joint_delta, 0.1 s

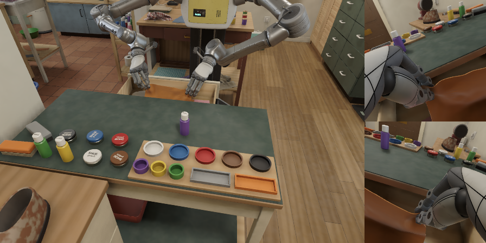R joints 22 69 -34 121 -148 46 -106, 562 -249 806, 25 36 -90, 97 -11 22, 0, tips 17 42 136, 25 54 136, 6 52 136, -11 52 131. L joints 77 39 -110 116 -2 -63 136, 589 -39 806, 22 -36 -91, -96 10 -28, 0, tips 18 -45 135, 25 -57 136, 6 -54 135, -11 -52 131. Torso joints 649. Base. Camera 1506 62 1376, -77 -11 -63, -15 99 0

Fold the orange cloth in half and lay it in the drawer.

R478503508523476506513500t502517494i498491497m500496497r500500500 L489498497515480478498500t501488496i498510496m500502499r500500500 B500500500
